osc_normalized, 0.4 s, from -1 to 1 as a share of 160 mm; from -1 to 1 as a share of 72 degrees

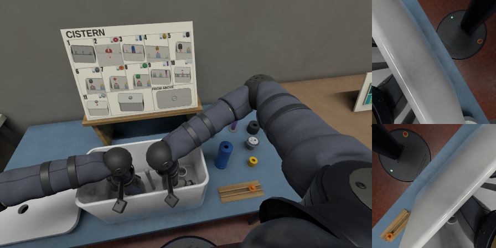R 305 -137 92, -16 -72 -68, 12 67 -74, 89, tips 14 34 127, 24 127 113, 2 148 107, -16 131 110, -36 119 90. L 358 84 68, 5 64 -76, 19 74 64, 70, tips 15 -36 124, 26 -138 103, 4 -104 126, -13 -104 122, -28 -101 104. Base. Head -26 49. Camera 120 -34 670, 59 -28 -76, -44 -90 0

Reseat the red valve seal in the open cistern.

[-0.003, -0.001, 0.068, 0.000, 0.000, 0.000, -0.90, 0.000, 0.000, 0.000, 0.000, 0.000, 0.000, 0.013, -0.022, 0.020, 0.000, 0.000, 0.000, 0.000, 0.000, 0.000, -0.002, 0.000, 0.068, 0.000, 0.000, 0.000, -0.47, 0.000, 0.000, 0.000, -0.003, 0.018, 0.021, 0.000, 0.000, 0.000, 0.000, 0.000, 0.000, 0.000, 0.000, 0.000, 0.000, 0.000, 0.000, 0.000, 0.000]
